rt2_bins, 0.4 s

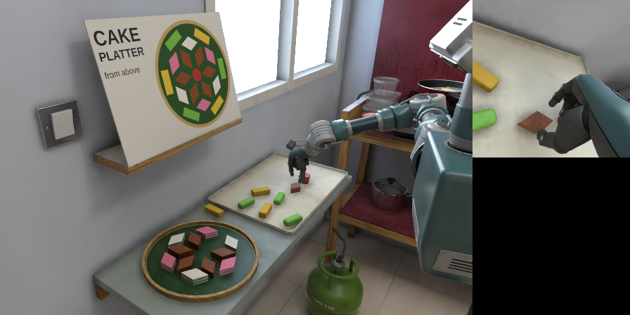R 424 -485 61, 0 0 -100, 67 -74 0, 26, tips 15 19 124, 15 75 126, 7 44 74, -10 40 66, -21 39 60. Base. Camera 238 673 666, 31 -85 -42, -94 -34 1

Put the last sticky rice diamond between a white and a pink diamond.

0 128 128 127 128 128 128 184 128 127 128 128 129 128 128 128 128 128 128 128 128 128 128 128 128 128
